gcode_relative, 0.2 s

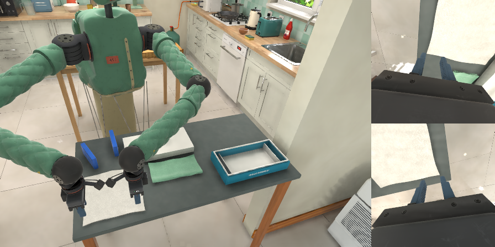R 817 -412 88, 0 0 -100, 97 -25 0, 36. L 865 -221 87, -1 0 -100, -97 26 1, 36. Base. Camera 1417 -382 876, -66 44 -61, 52 85 4

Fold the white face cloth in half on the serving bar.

T1 G91 G1 X0.9 Y0.0 Z-9.5
T2 G91 G1 X0.7 Y0.1 Z-9.2
